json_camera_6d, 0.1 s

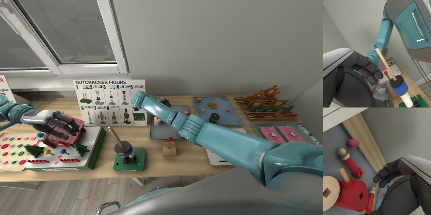R 29 27 677, 52 70 48, 36 -69 63, 65, tips 15 7 125, 24 87 126, 6 87 125. L -342 99 399, 54 69 48, -84 43 32, 43, tips 15 -18 124, 24 -76 126, 7 -76 126. Base. Head -16 48. Camera 624, 0 -67 -74
{"right": {"position": [0.029, 0.027, 0.677], "rotation": [-0.774, 0.155, 0.615, 0.358, -0.693, 0.625], "gripper": 0.065, "thumb": [0.015, 0.007, 0.125], "index": [0.024, 0.087, 0.126], "middle": [0.006, 0.087, 0.125]}, "left": {"position": [-0.342, 0.099, 0.399], "rotation": [-0.013, 0.578, -0.816, -0.841, 0.435, 0.322], "gripper": 0.043, "thumb": [0.015, -0.018, 0.124], "index": [0.024, -0.076, 0.126], "middle": [0.007, -0.076, 0.126]}, "base": [0.000, 0.000, 0.000], "head": [-0.279, 0.839]}

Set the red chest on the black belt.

{"right": {"position": [0.028, 0.044, 0.696], "rotation": [-0.774, 0.156, 0.614, 0.357, -0.693, 0.626], "gripper": 0.065, "thumb": [0.015, 0.006, 0.125], "index": [0.024, 0.087, 0.126], "middle": [0.006, 0.087, 0.125]}, "left": {"position": [-0.342, 0.099, 0.399], "rotation": [-0.013, 0.578, -0.816, -0.841, 0.435, 0.322], "gripper": 0.043, "thumb": [0.015, -0.018, 0.124], "index": [0.024, -0.076, 0.126], "middle": [0.007, -0.076, 0.126]}, "base": [0.000, 0.000, 0.000], "head": [-0.278, 0.839]}
